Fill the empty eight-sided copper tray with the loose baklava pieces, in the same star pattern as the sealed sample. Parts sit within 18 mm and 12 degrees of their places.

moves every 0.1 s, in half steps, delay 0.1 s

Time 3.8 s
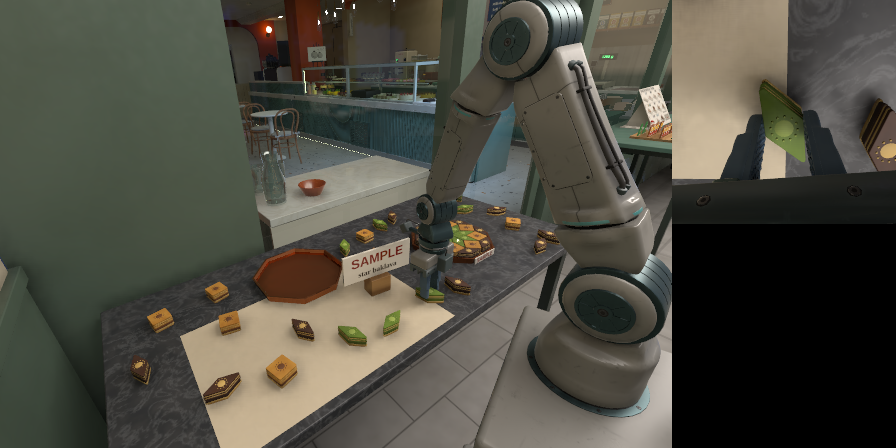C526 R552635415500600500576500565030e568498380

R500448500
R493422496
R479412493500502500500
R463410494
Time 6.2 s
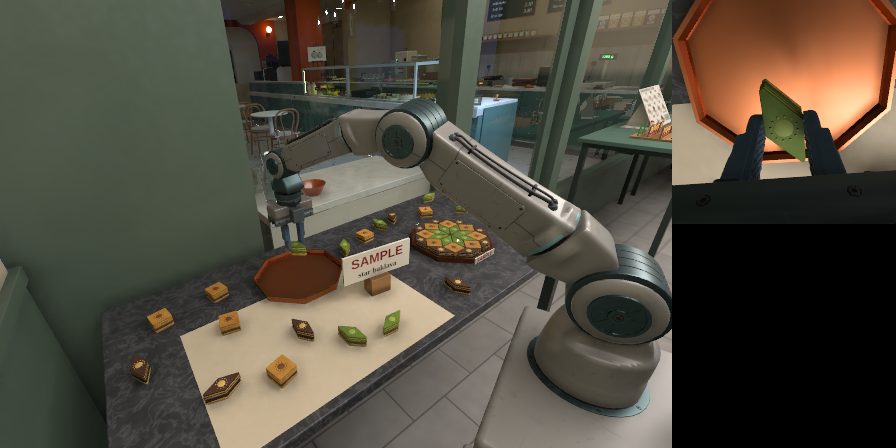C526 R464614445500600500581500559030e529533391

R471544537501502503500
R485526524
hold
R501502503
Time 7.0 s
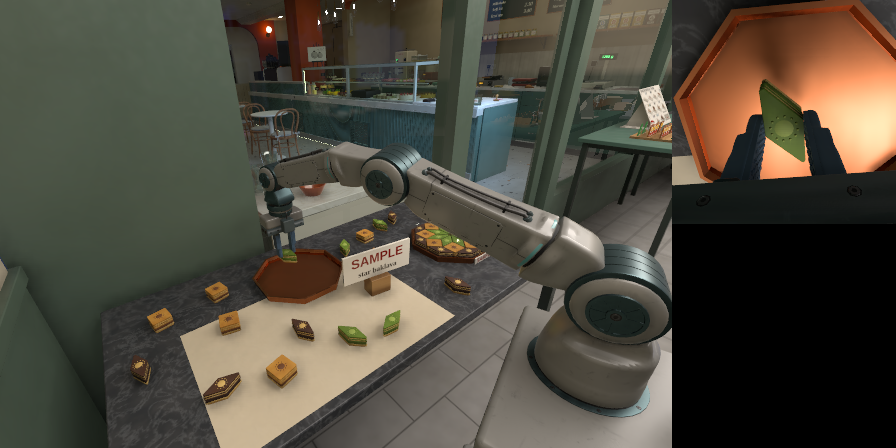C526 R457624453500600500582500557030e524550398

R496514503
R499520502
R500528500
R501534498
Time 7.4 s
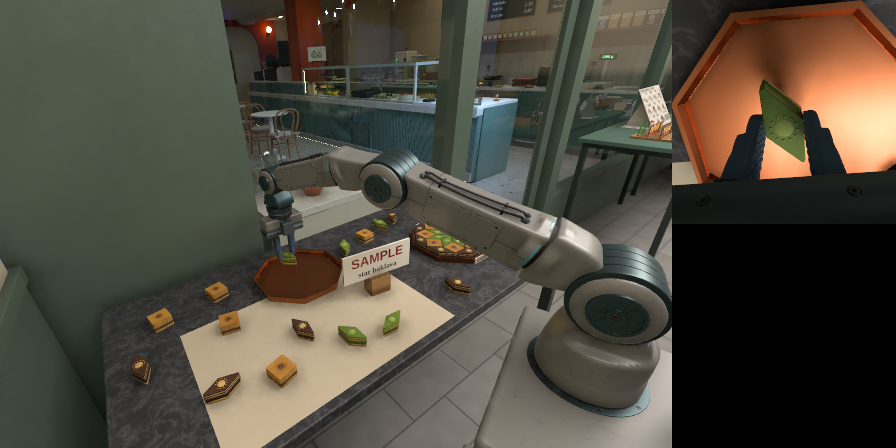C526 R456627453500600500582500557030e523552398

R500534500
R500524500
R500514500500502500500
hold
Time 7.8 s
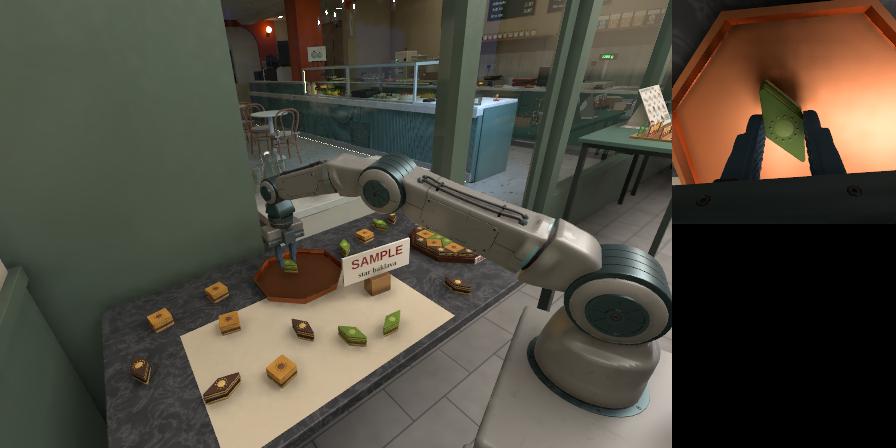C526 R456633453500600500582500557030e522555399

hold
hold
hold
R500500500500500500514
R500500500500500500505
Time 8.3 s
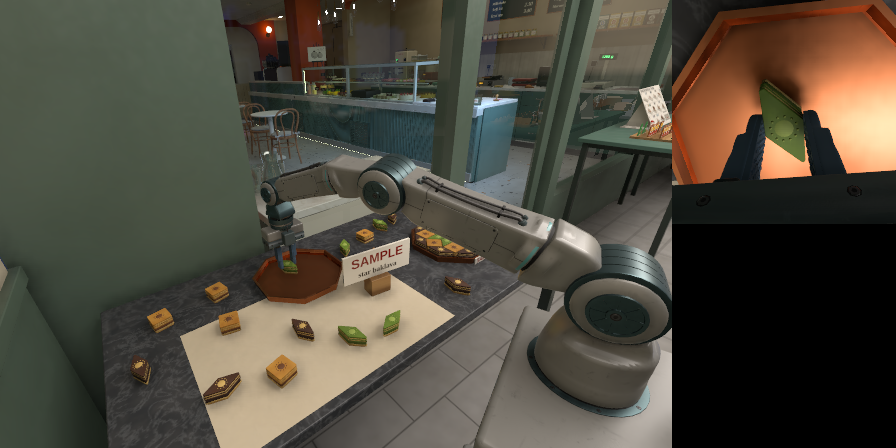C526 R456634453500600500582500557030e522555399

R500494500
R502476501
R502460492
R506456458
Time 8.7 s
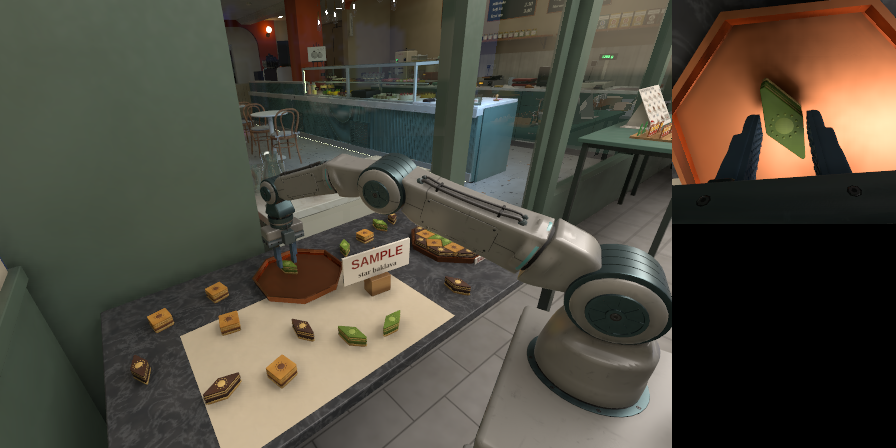C526 R456632453500600500582500557035e523554399

R511460424
R527466406500498500500
R544476403499498497509
R557484405
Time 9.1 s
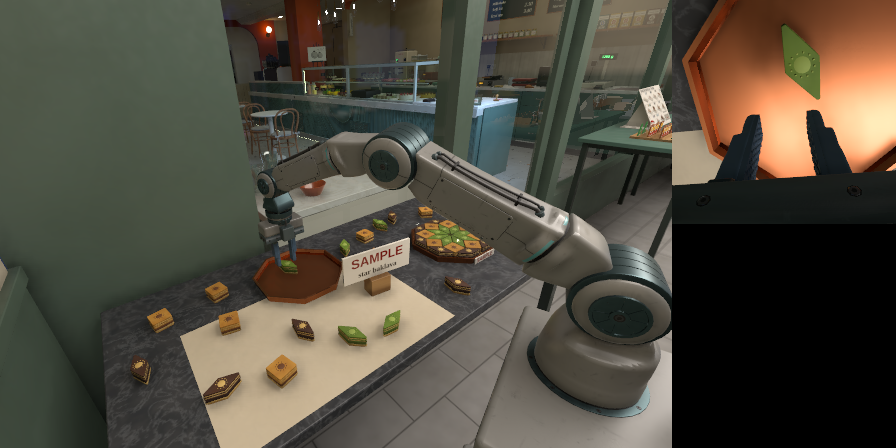C526 R459624440500600500582500557035e525536389

R560488407
R564492409500498500500
R567496411
R569500412
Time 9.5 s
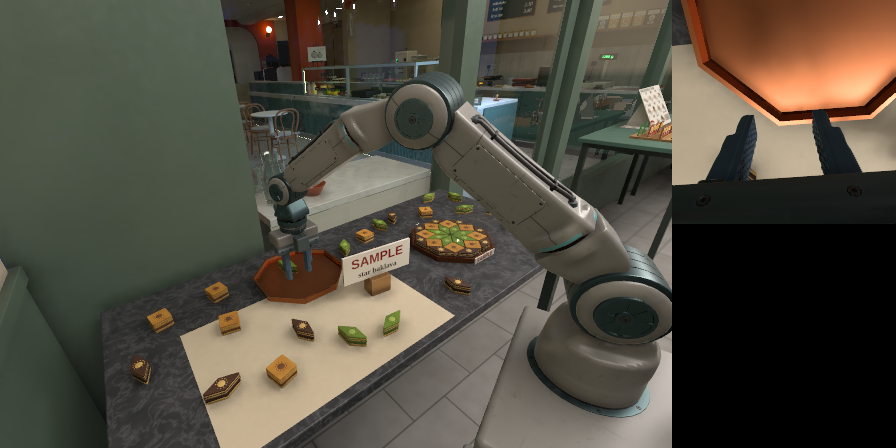C526 R471621420500600500582500558044e534517377

R570504415
R572508416
R571512417
R567518420498498499500
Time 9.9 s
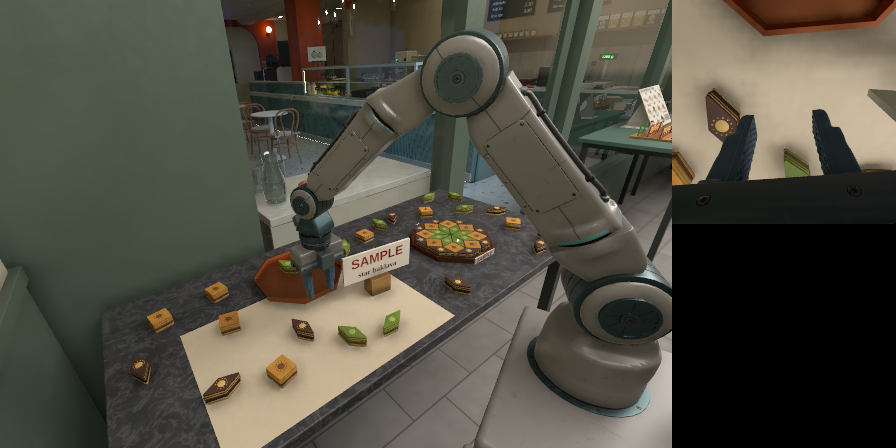C526 R486622401500600501582500558044e543506367

R561522428
R547524446
R531522462
R514514482
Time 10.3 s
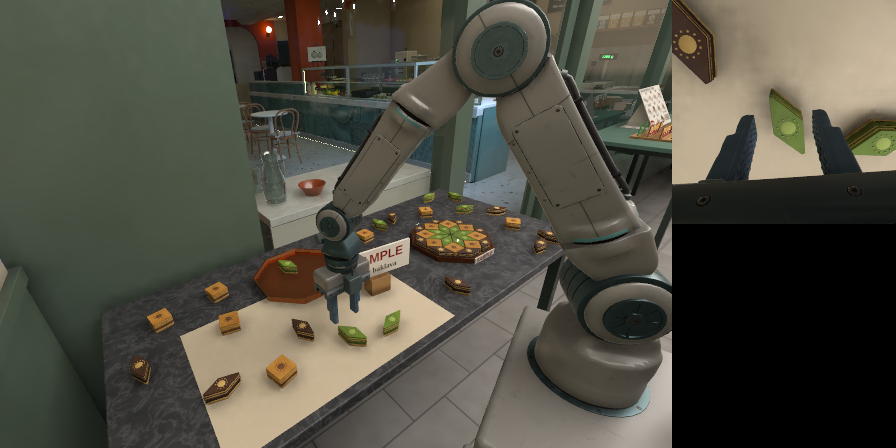C526 R499626386500600500581500559044e549500361

R505506496
hold
R500500500
R500504500
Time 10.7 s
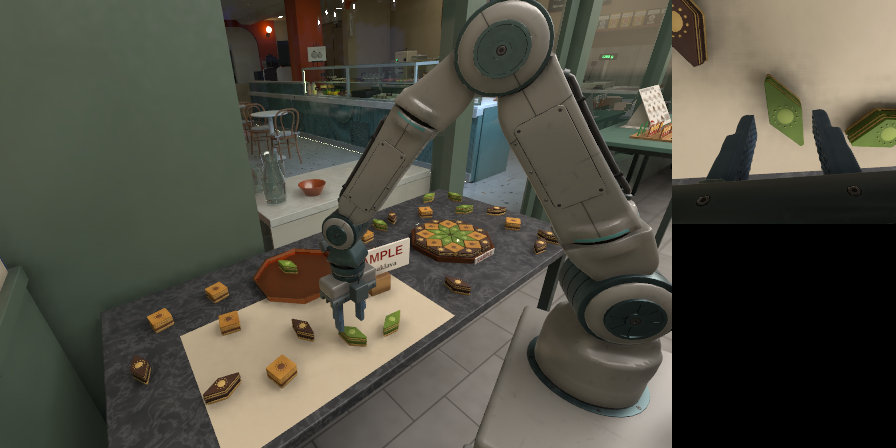C526 R501628384500600500581500559044e549500360

R502522501
R502536501
R500534500
R500522500
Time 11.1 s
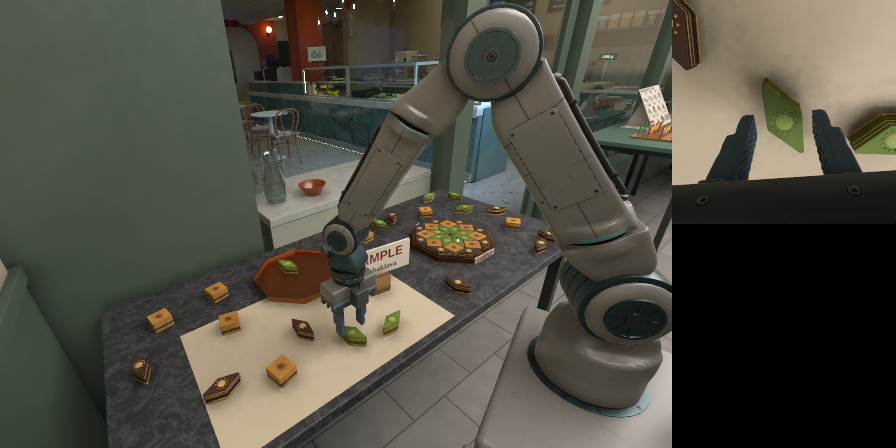C526 R501631384500600500581500558044e547502361

hold
hold
R500500500500500500483
hold
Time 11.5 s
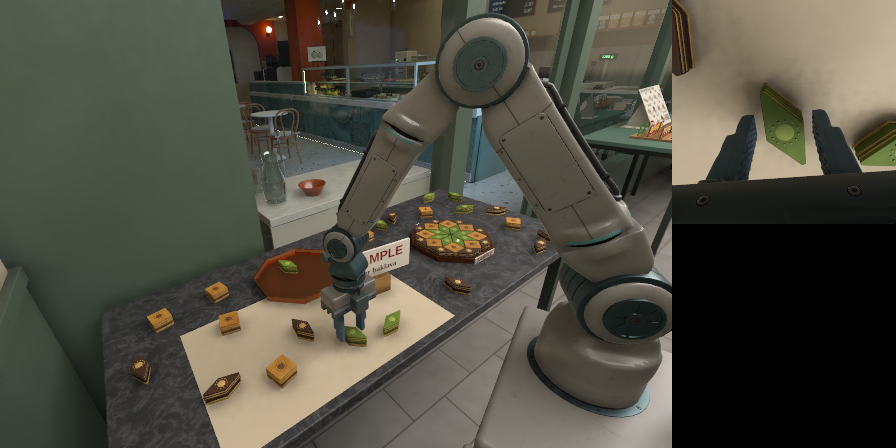C526 R501635384500600500581500559044e545503362

hold
R500488500
R500468500500500500496
R482454513500506500500
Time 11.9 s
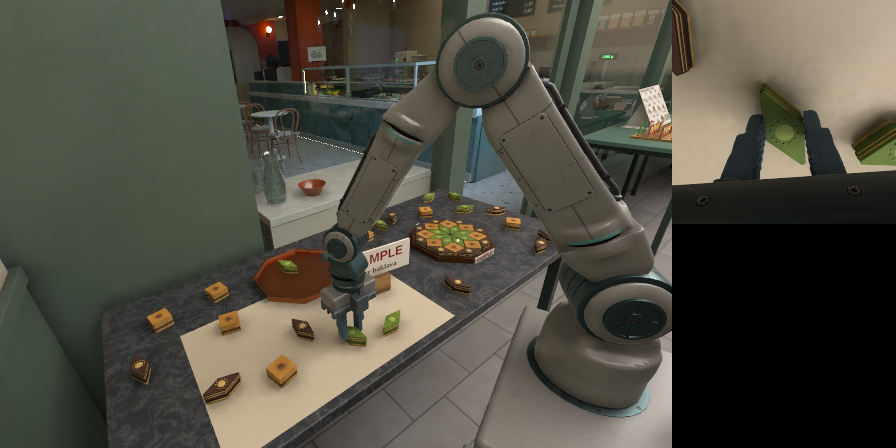C526 R501634384500600500581500559030e545503362

R452450531500518500500
R434458556500526500500e480514503
R436468579500528500500
R445478595500530500500
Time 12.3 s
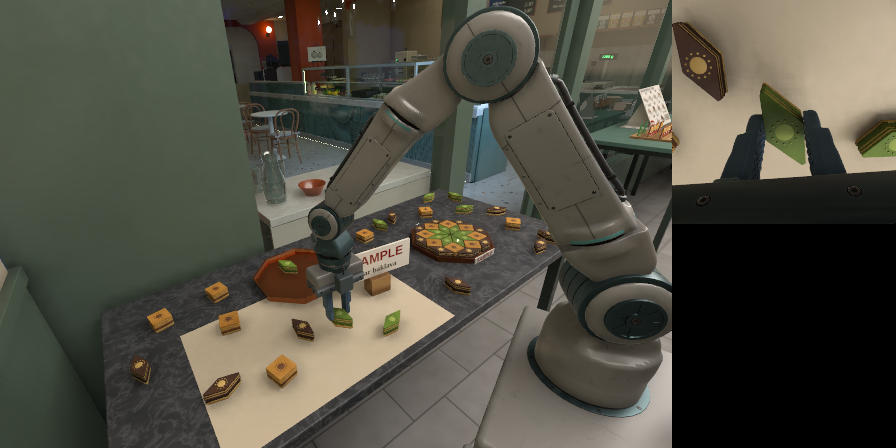C526 R493625391500600500587500549030e546503361

R450484603502530501500
R452488604502530501500
R452490604502528501500
R456492606500528500500
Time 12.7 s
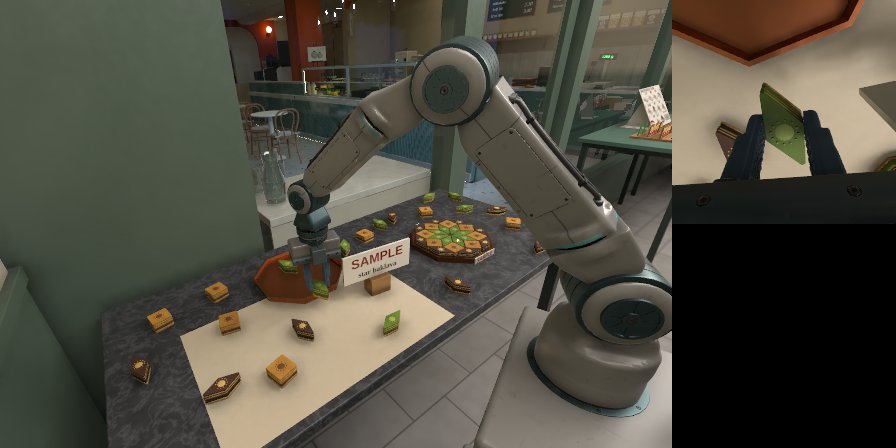C526 R482621412501600500596499529030e538510369

R458496606500530500500
R460498606501530503500
R460502606501530503500
R463506605502528501500
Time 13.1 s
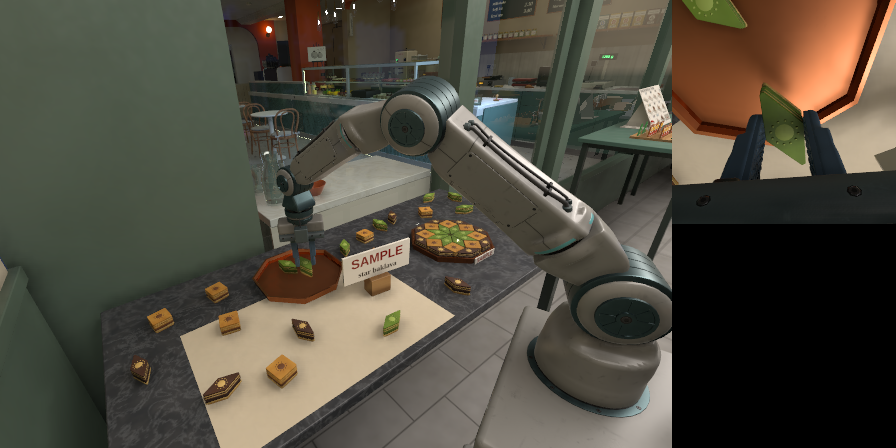C526 R472620434501600500600499508030e530523380

R463514600500528500500
R470520583500524500500
R480526560501518503500
R489520530501510503500
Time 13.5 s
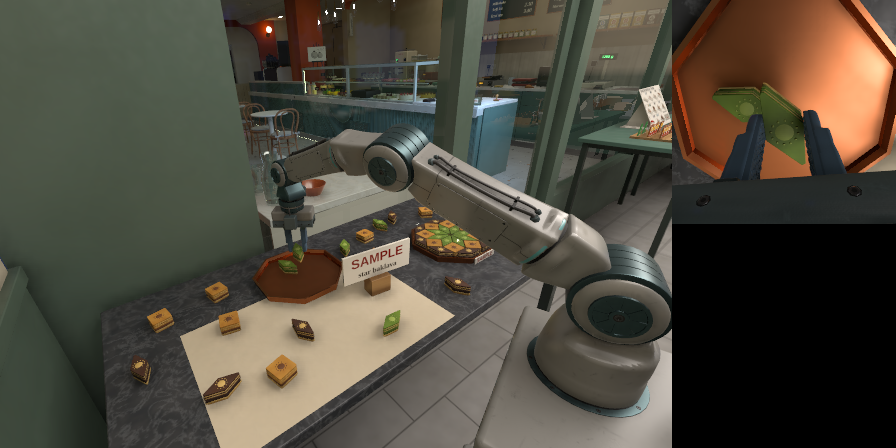C526 R465622455501600499599499487030e525543395

R496508512502504501500
hold
hold
hold
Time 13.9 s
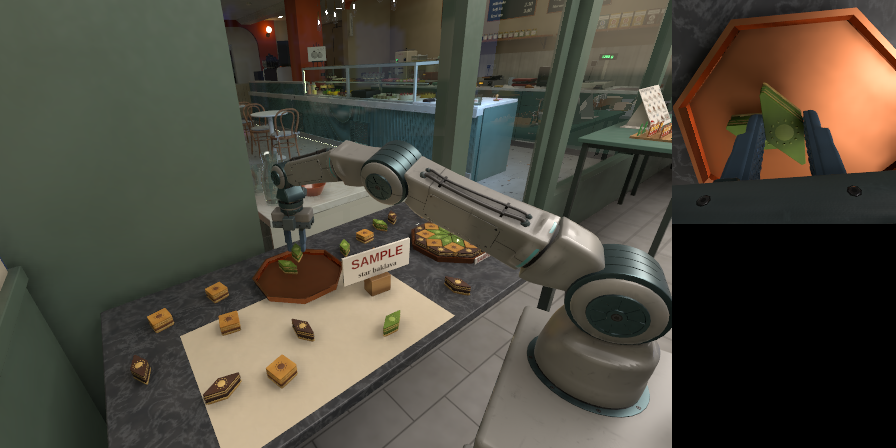C526 R464625459500600500598500483030e524549398

hold
R500502500
R500506500
R500512500
R500518500
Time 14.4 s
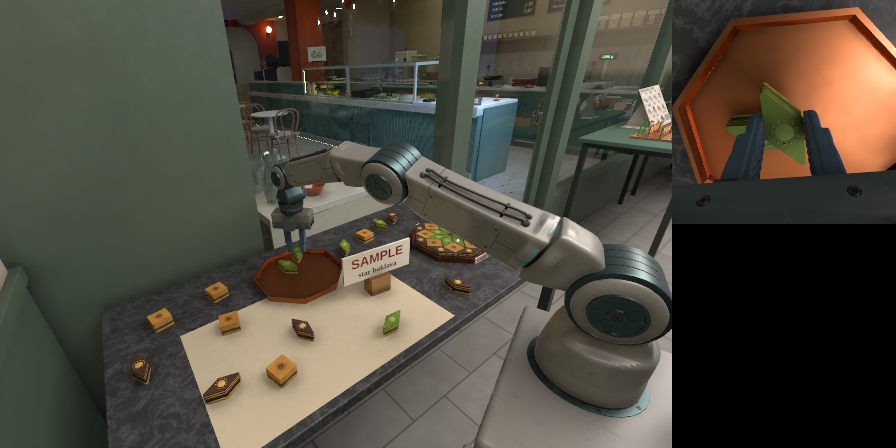C526 R463626459500600500599500483030e524549398

R500528500
R500536500
R498532499
R496520498
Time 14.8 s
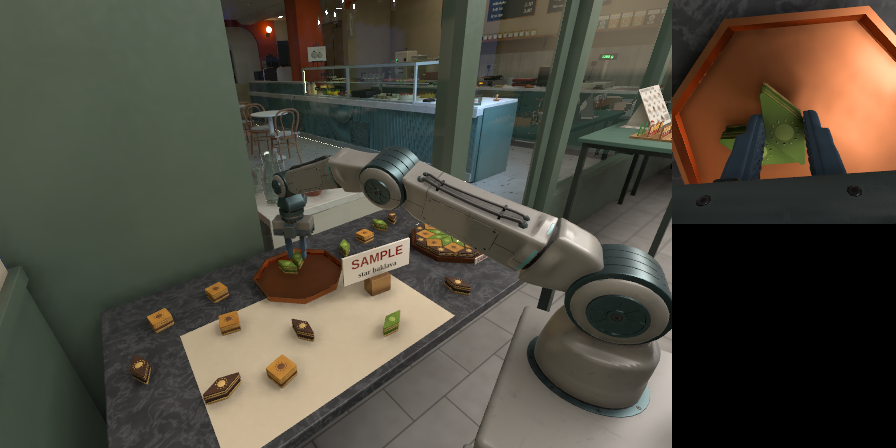C526 R463632459500600500599500483030e523552398

R497508496
hold
hold
hold
R500500500500500500515
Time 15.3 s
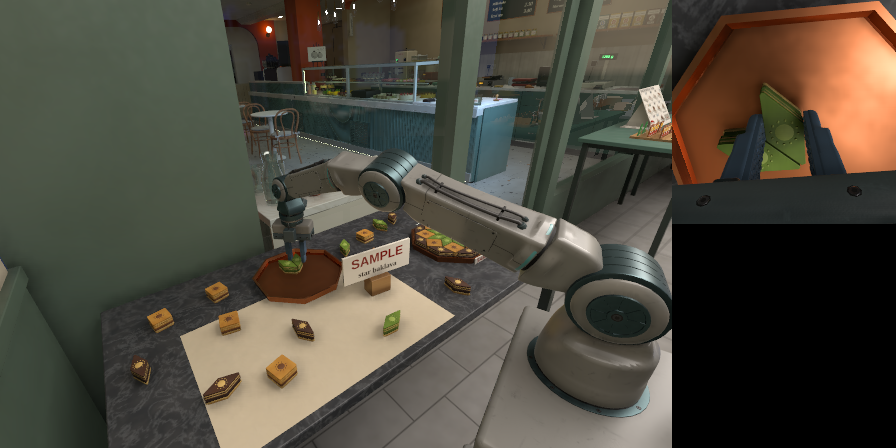C526 R463634459500600500599500483030e523553398

R500500500500500500505
hold
hold
R500488500
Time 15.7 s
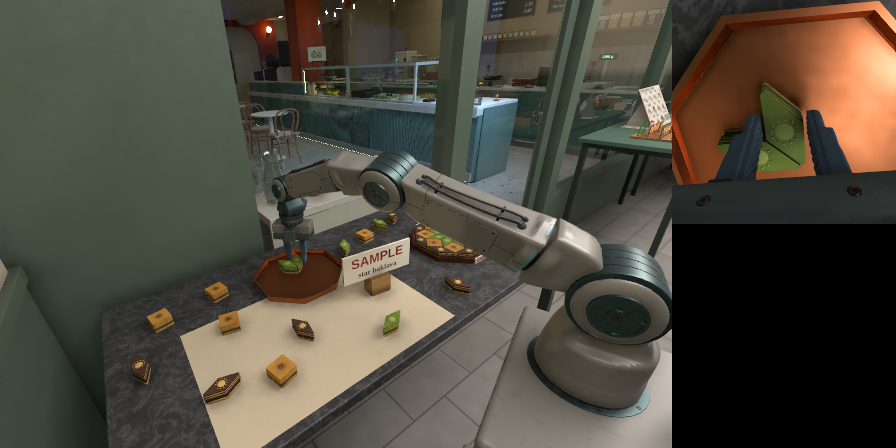C526 R463634459500600500599500483035e523553398

R500468500
R497458480
R489464444
R488472412500502500500
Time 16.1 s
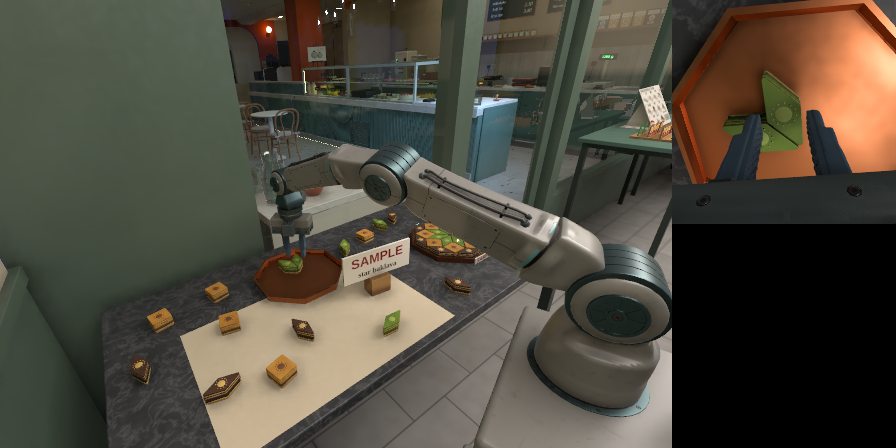C526 R462628456500600500599500483035e523550397

R499474398500504500500
R520478398500504500509
R534482401
R544486403498502499500
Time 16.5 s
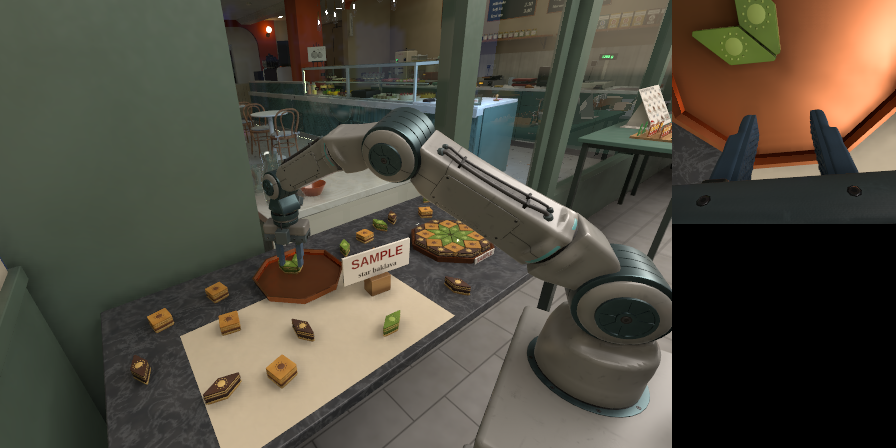C526 R464623434500600500598500480044e524533382

R552490405498504499500
R561492410
R566496413500502500500
R571498420500502500500
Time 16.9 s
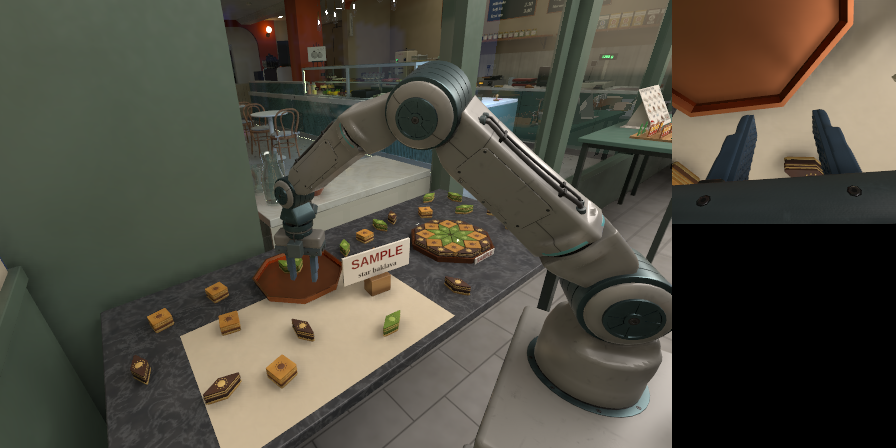C526 R475621415499600500598501478044e531516369

R578502426499504497500
R581504432499504497500
R585506436
R592510445500502500500
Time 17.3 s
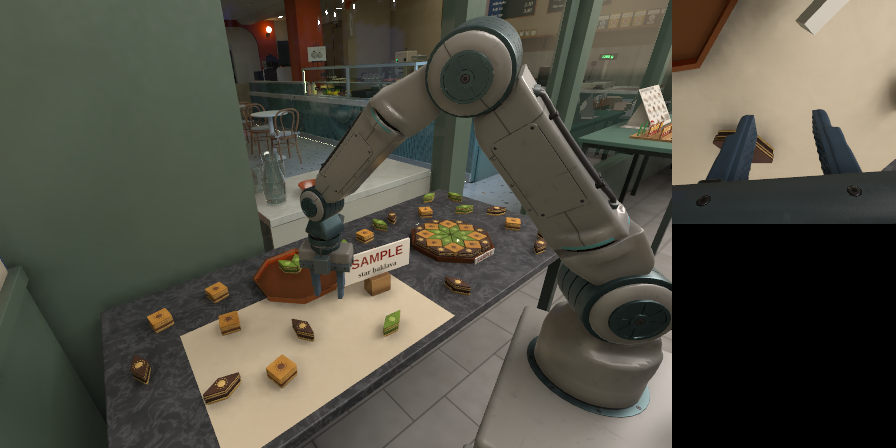C526 R492622399500600500597500476044e542505360

R597514454500504500500
R597518470
R595520482498502499500
R583520496498502499500
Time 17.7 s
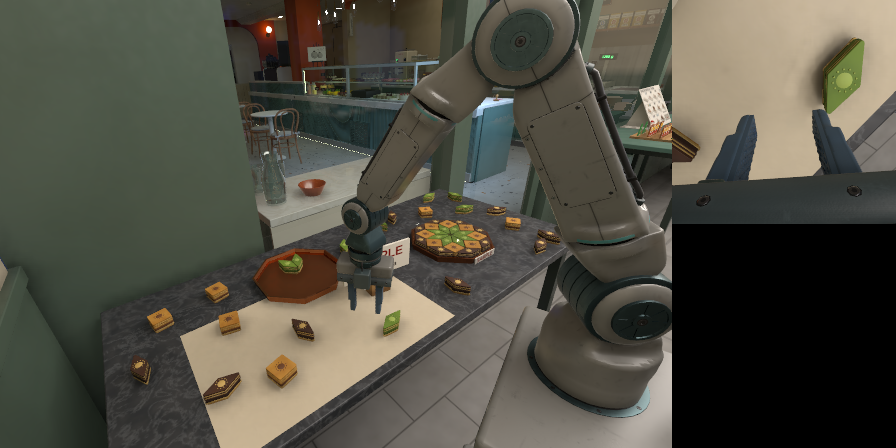C526 R513625390499600500597501474044e553497356

R563518506
R539512507501502498500
hold
R504500500
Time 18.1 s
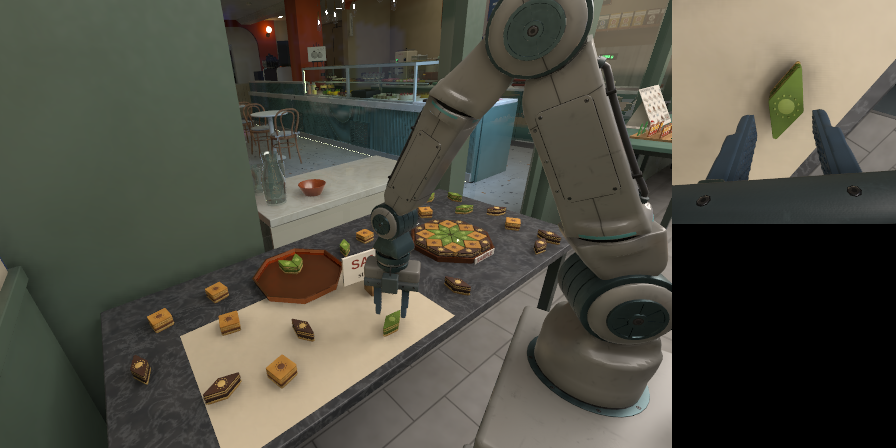C526 R524628391500600500596500473044e558495358

hold
hold
R500520500498502499500
R502540501
R499538502500502500500
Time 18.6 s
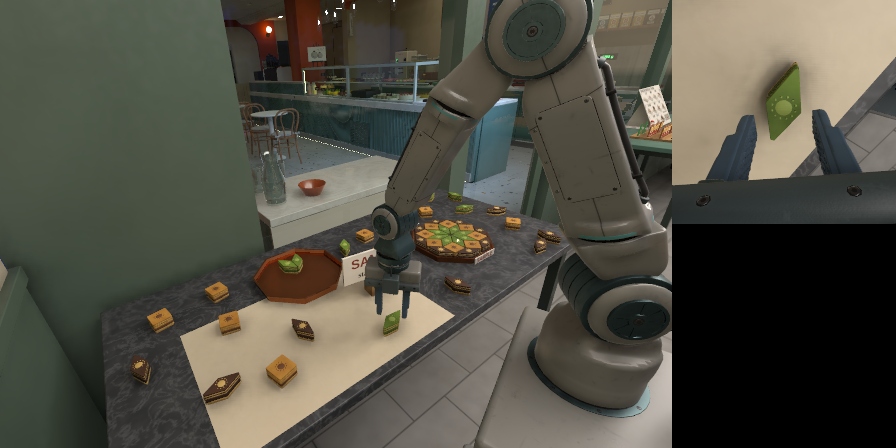C526 R525630391500600500596500472044e557496358

R500522500
R500510500
hold
hold
